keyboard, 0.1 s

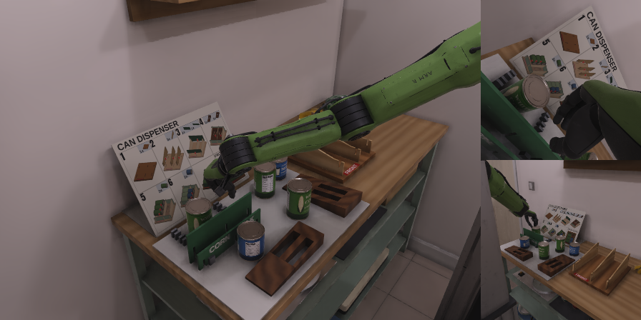R -51 573 781, 27 92 30, -75 0 66, 20, tips 15 30 124, 24 64 125, 7 64 125, -10 40 66. Base. Camera 1541, -1 52 86, 100 2 0

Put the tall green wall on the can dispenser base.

> f1 w1 x1
